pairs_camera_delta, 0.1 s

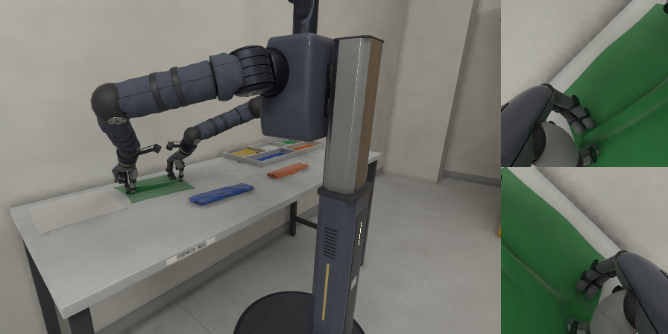R -325 47 1222, 0 96 29, -81 -17 57, 35, tips 15 22 124, 23 73 126, 6 71 125, -10 40 66, -21 39 59. L -463 88 1087, 0 96 29, 61 23 -76, 19, tips 15 -31 124, 24 -65 125, 6 -66 125, -10 -41 60, -21 -40 54. Base. Camera 1211, 0 -96 -29

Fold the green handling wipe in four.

R: position x=+0 y=+4 z=+2 rotation rx=-0.1 ry=+0.2 rz=-0.4 grip=+6 thumb thumb_x=-1 thumb_y=-3 thumb_z=+1 index index_x=+1 index_y=+4 index_z=+1 middle middle_x=+0 middle_y=+2 middle_z=+1 ring ring_x=+0 ring_y=+0 ring_z=+0 little little_x=+0 little_y=+0 little_z=+0 | L: position x=-1 y=+3 z=+0 rotation rx=-0.3 ry=+0.0 rz=-0.1 grip=+1 thumb thumb_x=+0 thumb_y=+1 thumb_z=+1 index index_x=+0 index_y=+0 index_z=+0 middle middle_x=+0 middle_y=+0 middle_z=+1 ring ring_x=+0 ring_y=+0 ring_z=+3 little little_x=+0 little_y=+1 little_z=+2 | base forward=+0 left=+0 turn_left=+0.0
